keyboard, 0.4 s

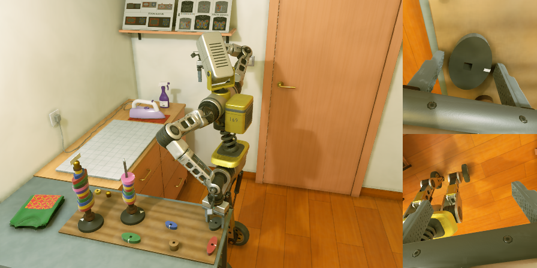R 5 638 1974, 0 100 0, 41 0 91, 110. L 46 1027 1071, 0 100 1, -86 0 51, 70. Base. Camera 1894, -1 47 88, 100 2 0

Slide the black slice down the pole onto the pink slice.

L> x48
